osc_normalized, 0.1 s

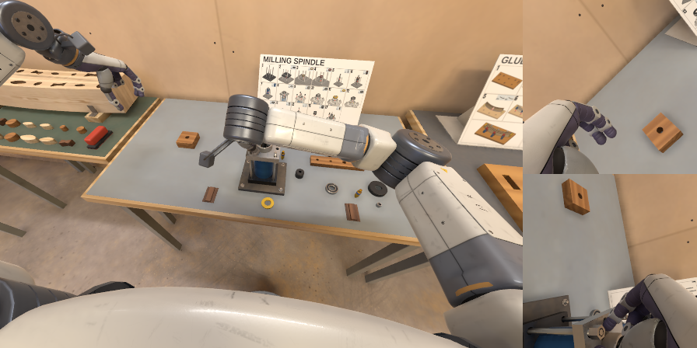R 507 84 169, 27 -32 -91, 76 65 0, 8, tips 15 30 125, 15 62 125, 7 43 73, -10 40 65, -21 39 59. L 570 451 259, 0 0 -100, -99 17 0, 61, tips 15 -9 124, 24 -84 125, 7 -85 125, -10 -40 66, -22 -39 60. Camera 124 7 549, 61 8 -79, 13 -99 0

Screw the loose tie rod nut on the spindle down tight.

[-0.037, 0.029, 0.000, 0.000, 0.000, 0.000, 0.84, 0.000, 0.000, 0.000, 0.000, 0.007, 0.000, -0.006, -0.001, 0.005, 0.000, 0.000, 0.000, 0.000, 0.000, 0.000, 0.000, 0.001, 0.000, 0.000, 0.000, 0.000, -0.26, 0.000, 0.000, 0.000, 0.000, 0.000, 0.000, 0.000, 0.000, 0.000, 0.000, 0.000, 0.000, 0.000, 0.000, 0.000]
